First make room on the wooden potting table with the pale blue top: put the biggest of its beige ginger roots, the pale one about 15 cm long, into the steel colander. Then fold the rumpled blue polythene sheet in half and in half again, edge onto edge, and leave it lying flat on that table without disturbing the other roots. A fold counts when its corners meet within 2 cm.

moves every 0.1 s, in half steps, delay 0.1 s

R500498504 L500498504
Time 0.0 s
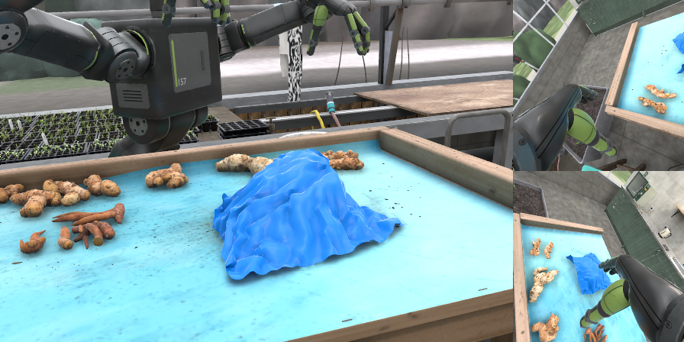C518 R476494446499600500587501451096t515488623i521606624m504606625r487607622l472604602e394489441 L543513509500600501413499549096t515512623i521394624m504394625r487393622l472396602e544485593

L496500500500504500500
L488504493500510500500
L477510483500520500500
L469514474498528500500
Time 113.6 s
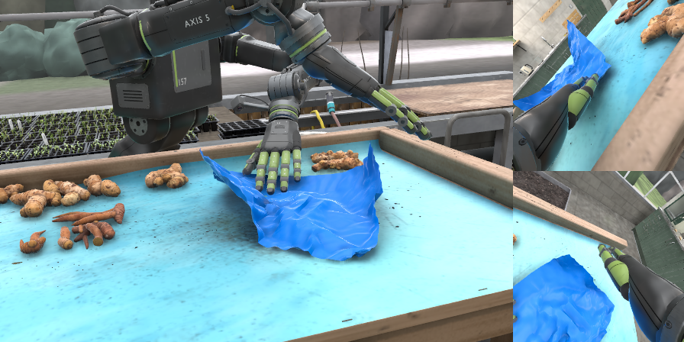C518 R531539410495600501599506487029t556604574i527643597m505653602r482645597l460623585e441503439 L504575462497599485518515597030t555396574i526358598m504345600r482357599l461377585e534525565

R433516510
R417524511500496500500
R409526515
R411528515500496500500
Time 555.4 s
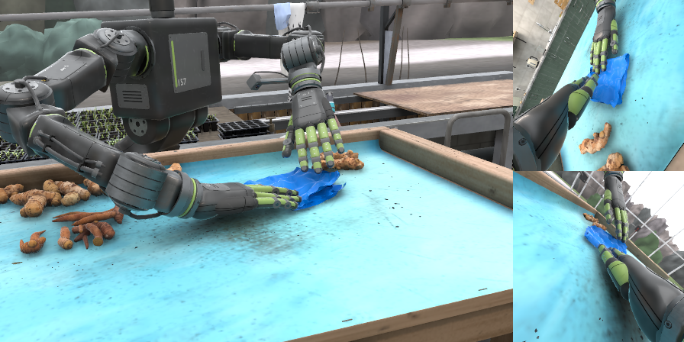C518 R493581420531592522578462550029t556604574i527642598m505654601r483645598l460623585e403527438 L524563460520598498512499599030t555396575i527356597m504347602r482355598l460377585e532513560

L512526505
L512524505
L510522505
L508520504
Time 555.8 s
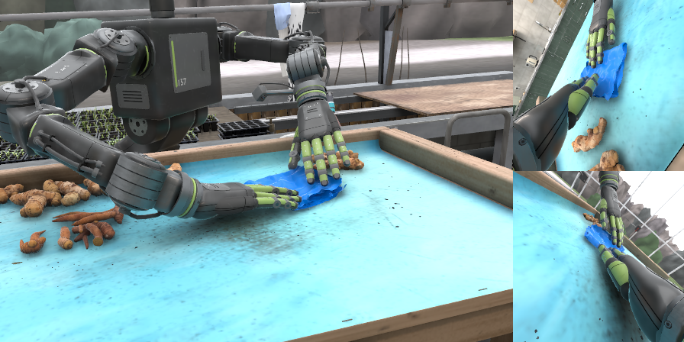C518 R493581420531592522578462550029t556604574i527642598m505654601r483645598l460623585e403527439 L527569461520598498512500599030t555396575i527356597m504347602r482355598l460377585e533517561

L506514504
L504508504500502498500
Lm500500501
hold
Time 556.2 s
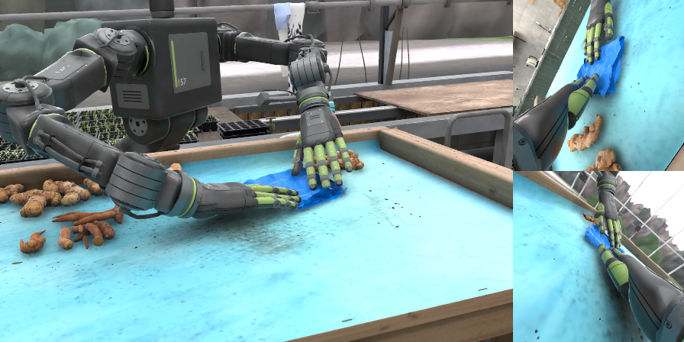C518 R493581420531593522578462550029t556604574i527642598m505654601r483645598l460623585e403527438 L528571461521598497513500599031t555396575i527355596m504346601r482355598l460377585e533519562

Li500502501
L498500502i500502502
Li500503502m500501501
hold
Li500502502m500502501
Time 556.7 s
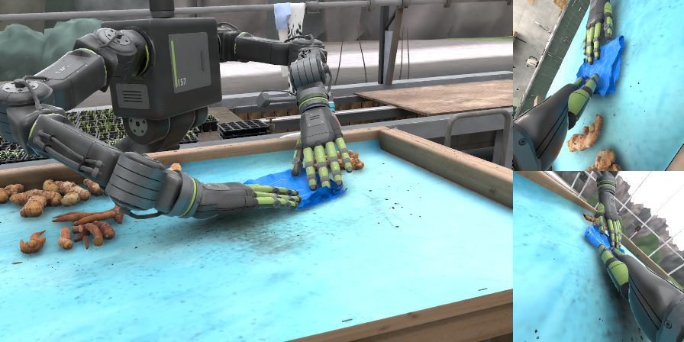C518 R493581420531593522578462550029t556604574i527642598m505654601r483645598l460623585e403527439 L528572461521598497513500599030t555396575i527356596m504346602r482355598l460377585e533519562

R500494502498500502500 Li500502503
R498488502498500504500
R496476502496500506500 Lm500501502
R494464500493500510500r500502497
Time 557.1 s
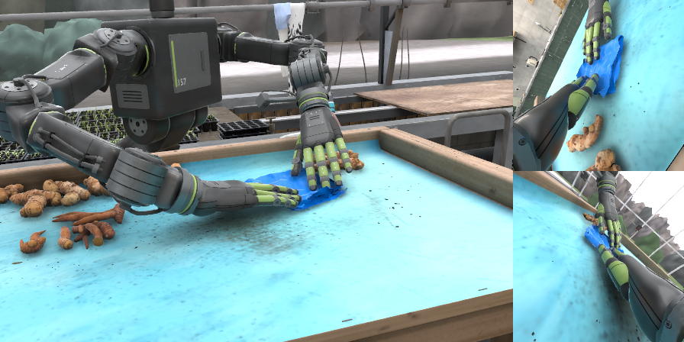C518 R493579420529593521579464550029t556604574i527642599m505654602r483644599l460623585e403526438 L528572461521598497513500599030t555396575i527357597m504347601r482355598l460377585e533519562

R490452499491500514500
R486450503491500515500
R480448505491500517500r500502497
R476450507489500517500
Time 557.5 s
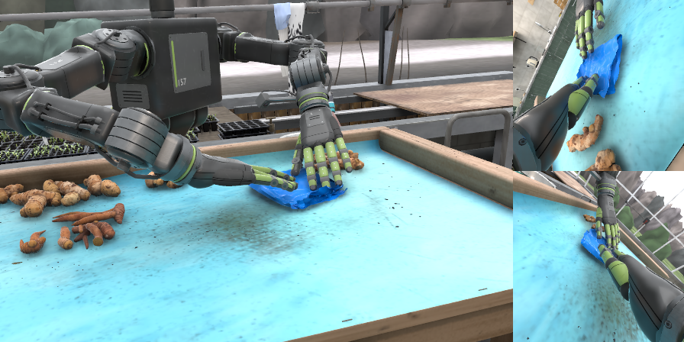C518 R490570420520597515582475552029t556604574i527641599m505654602r483643600l460623585e401522438 L528572461521598497513500599030t555396575i527357597m504347602r482355598l460377585e533519562

R478456507489500515500
R486468505493500512500r499502497
R492480504498500508500
Li500501502
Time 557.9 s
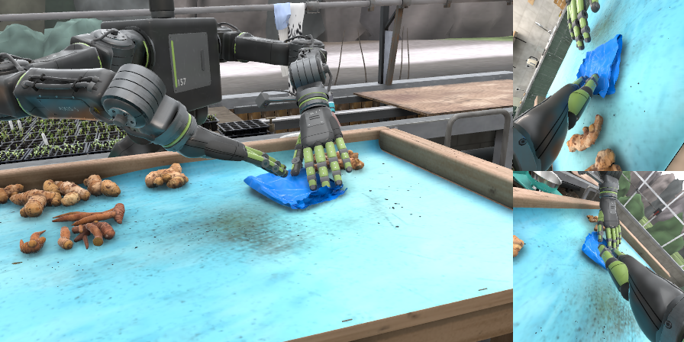C518 R486562420510599509584487553029t556604574i527641599m505654602r483642601l460623585e398517438 L528572461521598497513500599030t555396575i527357597m504347602r482355598l460377585e533519562

Rr500503497
hold
hold
Rr500502497
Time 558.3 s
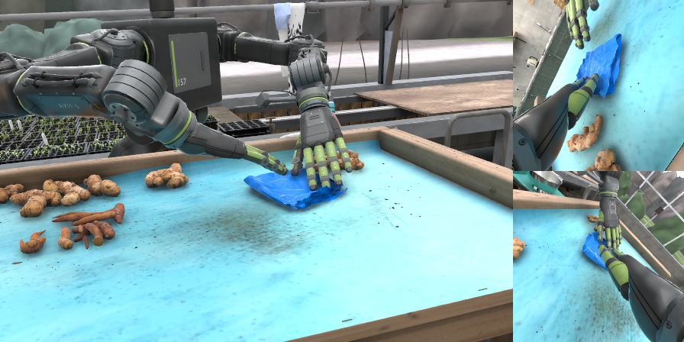C518 R485562420509599509584488554029t556604574i527641599m505654602r483644599l460623585e398517438 L528572461521598497513501599030t555396575i526357597m504347602r482355598l460377585e533519562

Rr500502497 Li500501501
L500498504
Rr500502497 L500490504
L500480502m501502501
L498466502i500501500m501501500
